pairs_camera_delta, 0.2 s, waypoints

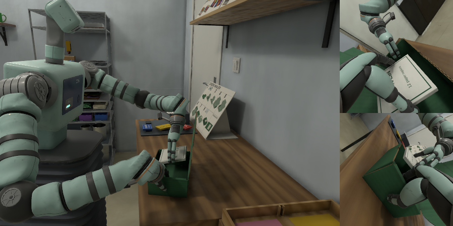R -16 243 768, 32 84 45, 11 -50 86, 8, tips 12 29 104, 17 49 105, 4 50 105. L 9 160 883, -2 97 24, 10 -24 97, 81, tips 13 17 100, 18 -93 103, 4 -92 105. Camera 1276, 2 -96 -27

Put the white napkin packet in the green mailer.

R: position x=+0 y=+0 z=+0 grip=-8 thumb thumb_x=+0 thumb_y=+3 thumb_z=-1 index index_x=+0 index_y=-1 index_z=+0 middle middle_x=+0 middle_y=-1 middle_z=+0 | L: position x=+2 y=+9 z=-16 rotation rx=+0.2 ry=+0.0 rz=-0.1 thumb thumb_x=-1 thumb_y=-6 thumb_z=+2 index index_x=-1 index_y=+8 index_z=+4 middle middle_x=+1 middle_y=+6 middle_z=+1
